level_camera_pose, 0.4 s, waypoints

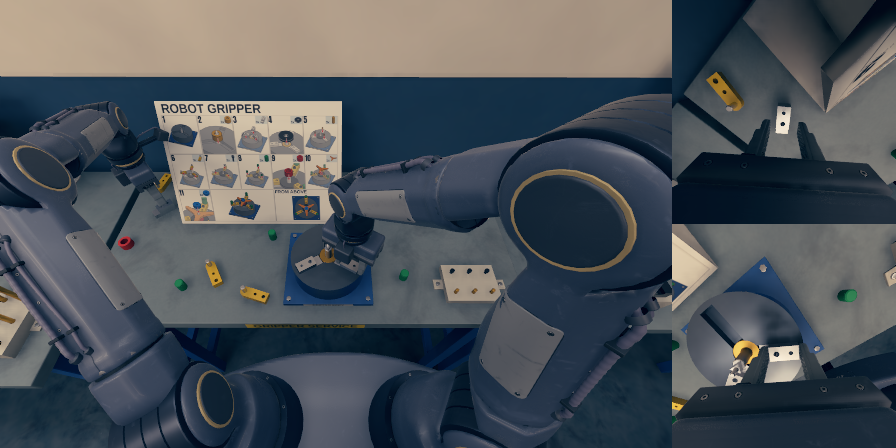R 32 571 303, 0 100 0, 86 0 -50, 43. L -464 586 507, 0 100 0, 66 0 -75, 38. Base. Head 0 54. Camera 646, 0 81 58, 100 0 0
R508643326500600500586500450043 L384646377500600500566500425038 B500500500 E500500

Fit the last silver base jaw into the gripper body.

R509641326500600500586500450055
